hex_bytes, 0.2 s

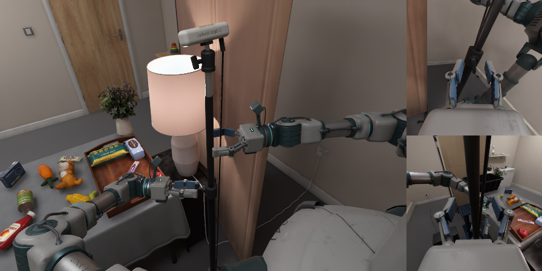R 11 387 510, -99 0 -16, -16 0 99, 75. L -50 576 513, 100 0 -8, -8 -34 -94, 46. Base. Camera 1702, -2 58 81, 100 4 0

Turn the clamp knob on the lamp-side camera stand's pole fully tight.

7F97FF6838008008002477F78016A67FF7FE815529800800800
